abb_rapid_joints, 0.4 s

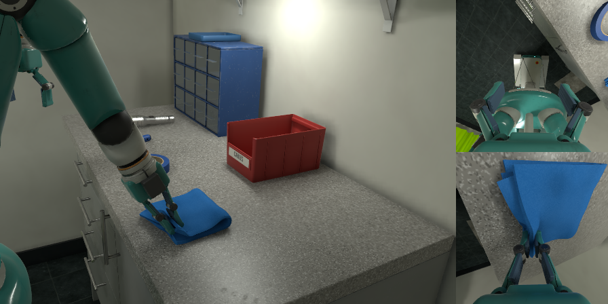R joints 28 -3 145 -85 30 -6, 302 -432 28, 20 -40 -90, 72 -56 41, 8. L joints -37 30 83 -16 80 42, 439 -2 192, 0 0 -100, 0 -100 0, 96. Torso joints 537. Camera -321 -706 454, 90 24 -37, 27 -96 4
T_ROB_R: MoveAbsJ [28.1,-3.4,145.2,-85.1,30.2,-5.9], vmax, fine, tool0;
T_ROB_R: g_MoveTo 7.6;
T_ROB_L: MoveAbsJ [-36.8,29.7,83.5,-16.2,79.5,41.5], vmax, fine, tool0;
T_ROB_L: g_MoveTo 96.0;
Set_torso [537.5];

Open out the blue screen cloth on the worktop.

T_ROB_R: MoveAbsJ [26.8,-5.7,141.0,-73.0,32.5,-18.7], vmax, fine, tool0;
T_ROB_R: g_MoveTo 5.0;
T_ROB_L: MoveAbsJ [-36.8,29.7,83.4,-16.2,79.6,41.5], vmax, fine, tool0;
